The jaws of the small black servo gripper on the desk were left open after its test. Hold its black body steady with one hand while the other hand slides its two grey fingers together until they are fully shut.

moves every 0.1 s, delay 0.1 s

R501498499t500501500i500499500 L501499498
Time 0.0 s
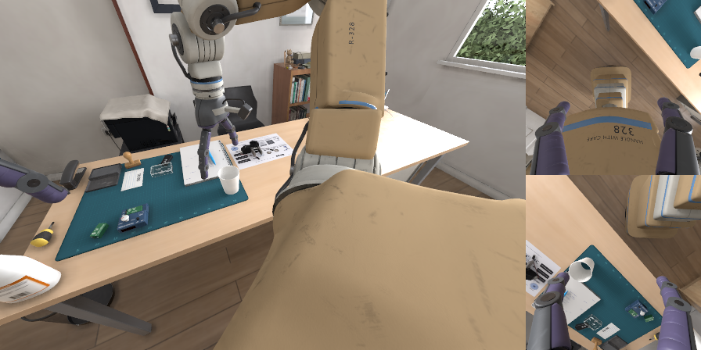C542 R471568341500600500463500407126t500426646i500574647e526489342 L441532259500600500537500593126t500575646i500426647e465480200

R501500502500498500500t500512500i500488500
R502502508501496499500
R503504516502491499500t500510499i500490499
R505506524503487498500t500507499i500490499
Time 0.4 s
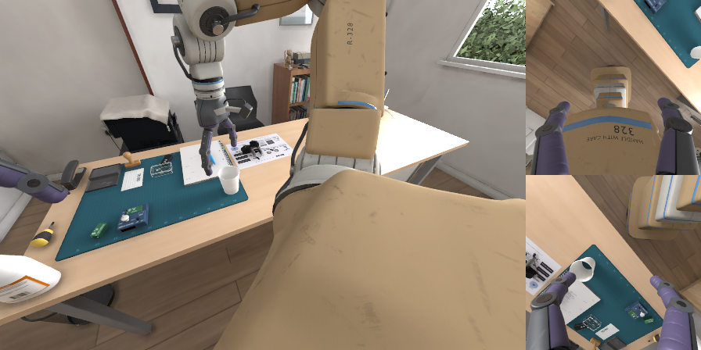C542 R471569344501600501469501405107t500438646i500561647e526489342 L441532259500600500537500593126t500575646i500426647e465480200

R506510533504481497500t500506500i500489500
R507512540505476496500t500506500i500489500
R508514545506470495500t500506500i500495500
R508514547507466495500t500507500i500496500
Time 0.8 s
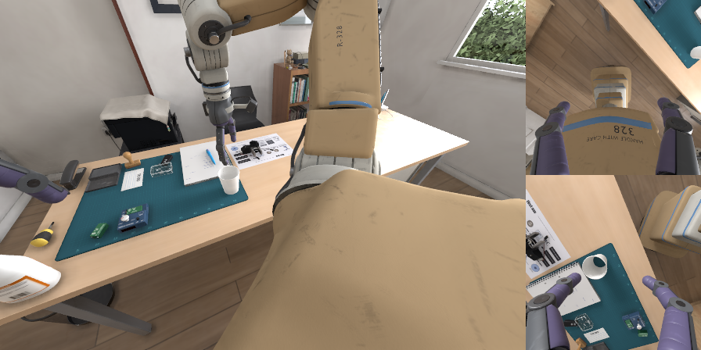C542 R474575363506600508508508401087t500447646i500550647e523490344 L441532259500600500537500593126t500575646i500426647e465480200

R509515548508464494500t500500501i500493500
R508514547508463494500t500512501i500474498e495511511
R508513545508464495500t500502500i500501500e499514513
R509514545508463495500t500504499i500499500e501514512
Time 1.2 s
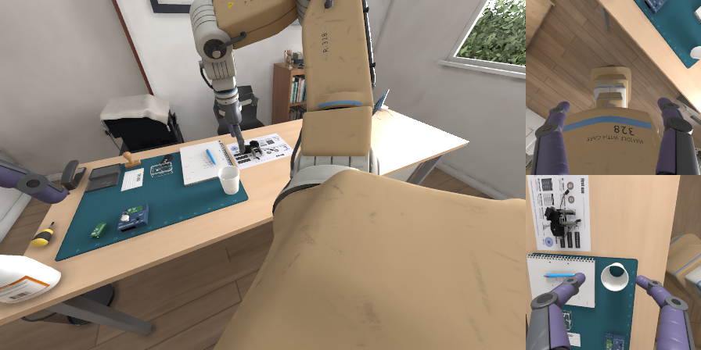C542 R477581381506598519551513415064t500454647i500535646e521494348 L441532259500600500537500593126t500575646i500426647e465480200

R508513543508464494500t500497499i500513500e502511509
R508513542508463494500i500507500
R508515543507463495500
R508517544507463495500
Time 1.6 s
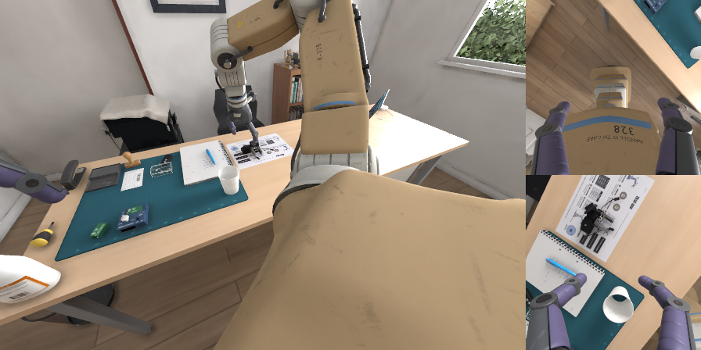C542 R480587399502596529587513453079t500452646i500547647e523499351 L441532259500600500537500593126t500575646i500426647e465480200

R508519545508463495500
R508521545508463495500
R509524545508464495500
R508526543507467495500
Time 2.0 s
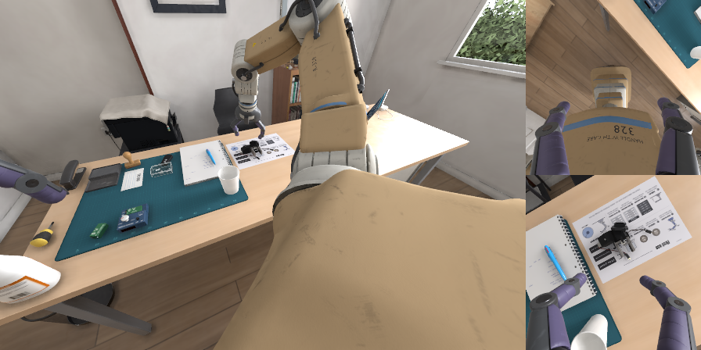C542 R484598420491593537599506509080t500452646i500548647e524506356 L441532259500600500537500593126t500575646i500426647e465480200

R507527539506471496500
R506526534505475497500
R505522527504482499500
R504519521503489500500
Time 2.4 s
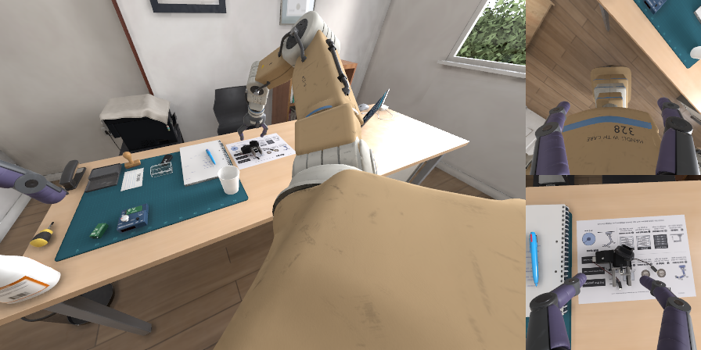C542 R486608433484592537593500538080t500452646i500548647e522517361 L441532259500600500537500593126t500575646i500426647e465480199

R503515515503495501500
R502511511502498501500
R501505506
hold
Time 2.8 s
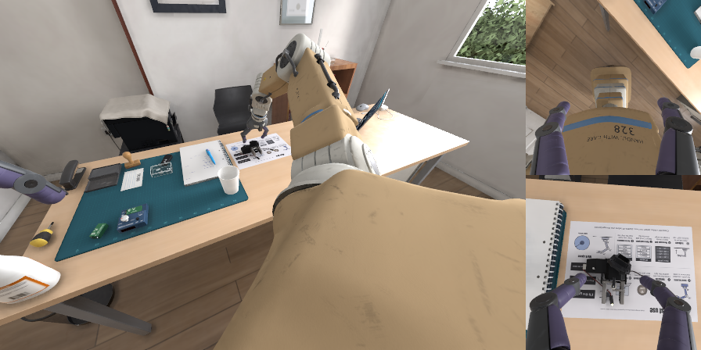C542 R487613438482591538591500542080t500452646i500548647e520523363 L441532259500600500537500593126t500575646i500426647e465480199

hold
hold
R501498498
hold
R502497497
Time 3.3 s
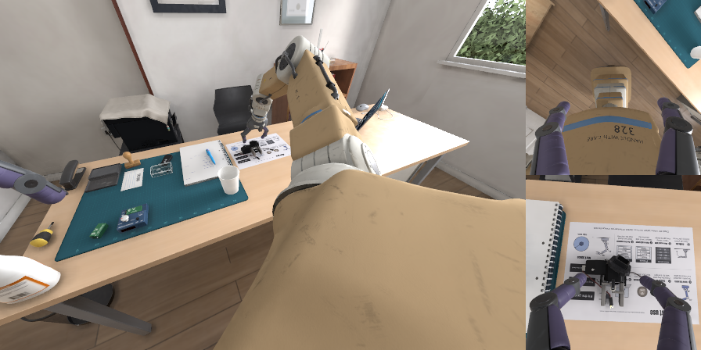C542 R487614438482591538591500542080t500452646i500548647e520523363 L441532259500600500537500593126t500575646i500426647e465480200

R502496496
hold
hold
hold
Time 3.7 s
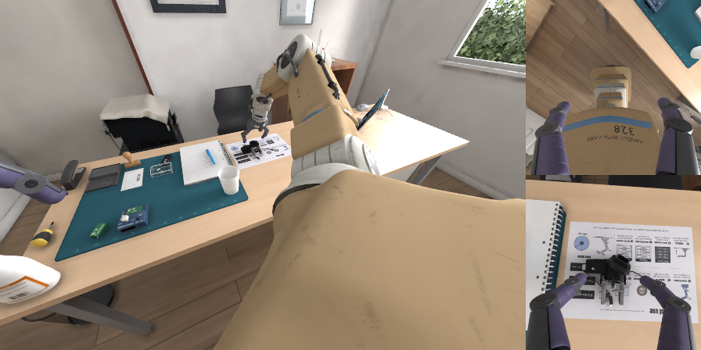C542 R487613438482591538591500542080t500452646i500548647e521523363 L441532259500600500537500593126t500575646i500426647e465480200

R500503497
R500509496500501499500
R501516496
R501520497501501500500
R501521497
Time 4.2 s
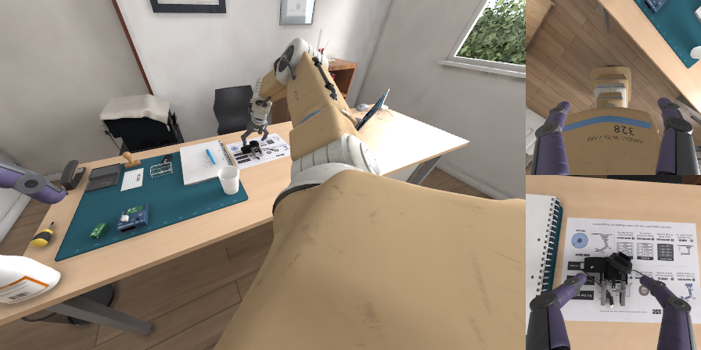C542 R487620437483591539591499541080t500452646i500548647e519526364 L441532259500600500537500593126t500575646i500426647e465480200

R501517498t500507500i500494500
R501512498t500513500i500488500
R501507498t500512500i500488500
R500502498500500500500t500511500i500488500
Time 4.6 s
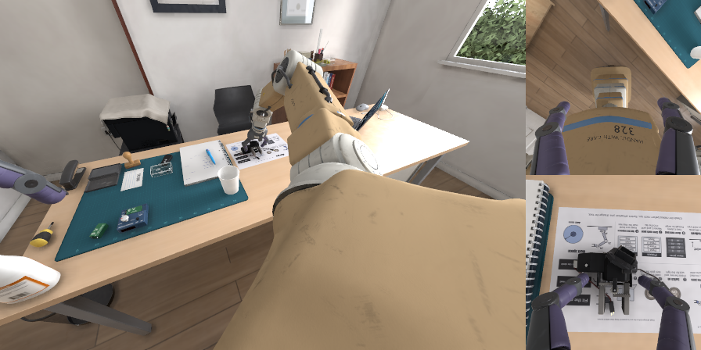C542 R487626437483591539591499541063t500461646i500540647e518530365 L441532259500600500537500593126t500575646i500426647e465480199

Rt500511500i500488500
R501498498t500511500i500488500
Rt500505499i500491498
Rt500517494i500471490
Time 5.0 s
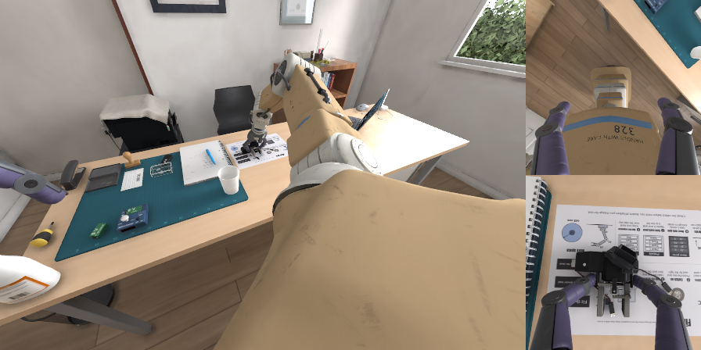C542 R487627437483591539591499541048t500469647i500533648e517531365 L441532259500600500537500593126t500575646i500426647e465480200

Rt500529488i500456479
Rt500533486i500454477 Lt500495500i500506500
R500493498t500535485i500452476 L500501500501501501500t500488500i500512500
R500488496t500534486 L500503503502503501500t500488500i500512500
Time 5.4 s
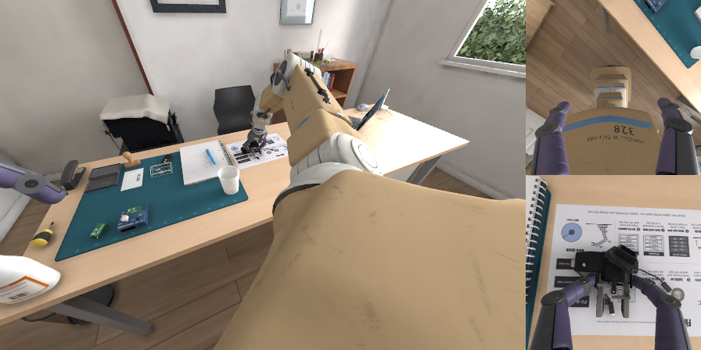C542 R487626437483591539591499541045t500470646i500531646e518530365 L441532259500600500537500593120t500569646i500433647e465480199

R499481495 L500505505504505502500t500490500i500511500
R499475494 L500507507505506502500t500493500i500511500
R498468492 L499508508506507503500t500495500i500511500
R497463491 L499509510507509504500t500495500i500511500
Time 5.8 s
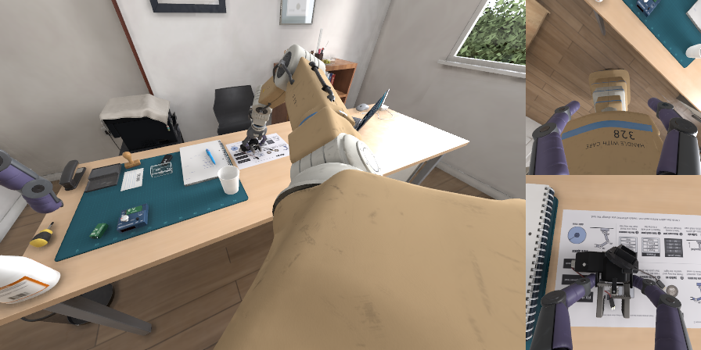C542 R486618435483591539591499541045t500470646i500531646e520524363 L441535263497600506544496590094t500557646i500447647e462480198

R496456490499502500500 L499510511508511504500t500494500i500511500
R496450488497504500500 L499511512509512505500t500493500i500504500
R495445486495505500500 L498512513510513505500t500492500i500504500
R494442483494506499500 L498512514510513506500t500492500i500503500
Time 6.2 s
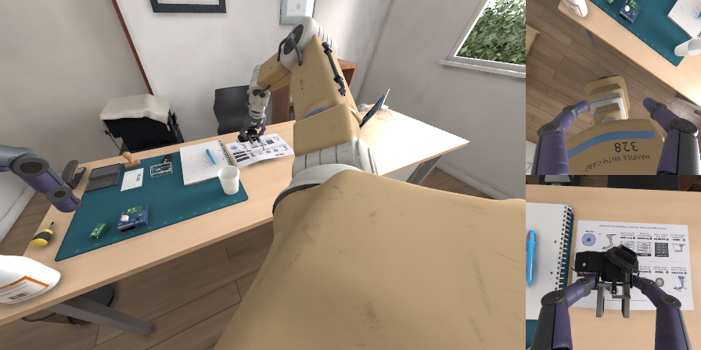C542 R484599431484592537593501537045t500470646i500531646e521511359 L440540269493598518559490580077t500549646i500455647e456479195

R491445477494506499500 L499511513511514505500t500501500i500506500
R488450471494506499500 L499511512511514505500t500490499i500523496
R484458462493507499500e491477484 L498510511511514506500t500498500i500501500
R481467455493508499500 L498511512511514506500t500497499i500495500
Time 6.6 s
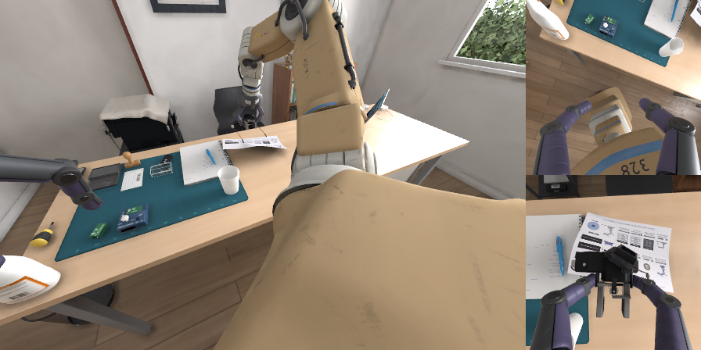C542 R480580420489595531596503528045t500470646i500531646e519499351 L439545275491594533574484565055t500541646i500469645e449479191

R479478449492508499500e494486488 L499511513511514506500t500501500i500489501
R478488446492508499500e494493493 L499511512510514505500
R477496444492509499500e494499498 L498510512511515505500
R476500443492509499500e492502502 L498511512511515506500
